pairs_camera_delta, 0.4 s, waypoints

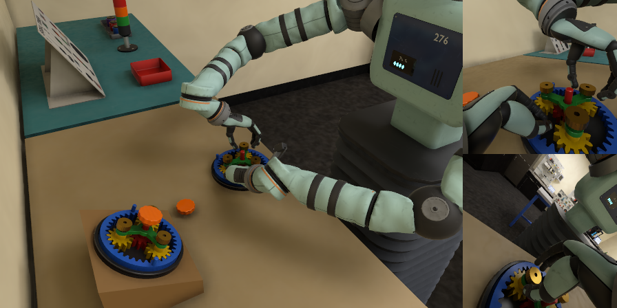R 34 -27 982, 14 78 60, 98 -20 3, 35, tips 12 16 104, 18 63 105, 3 63 106. L 23 58 936, 12 17 98, 98 12 -14, 0, tips 14 -32 105, 13 -47 105, 5 -36 62. Base. Camera 620, 0 -80 -60

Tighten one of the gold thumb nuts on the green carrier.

R: position x=-1 y=+0 z=+0 rotation rx=+0.0 ry=+0.1 rz=-0.1 grip=-8 thumb thumb_x=+0 thumb_y=+6 thumb_z=+0 index index_x=+0 index_y=-5 index_z=+0 middle middle_x=+0 middle_y=-3 middle_z=+0 | L: position x=+2 y=+9 z=+7 rotation rx=-0.7 ry=+0.3 rz=-0.2 grip=+18 thumb thumb_x=-14 thumb_y=+14 thumb_z=+0 index index_x=-3 index_y=-12 index_z=+2 middle middle_x=+0 middle_y=+0 middle_z=+1 | base forward=+0 left=+0 turn_left=+0.0
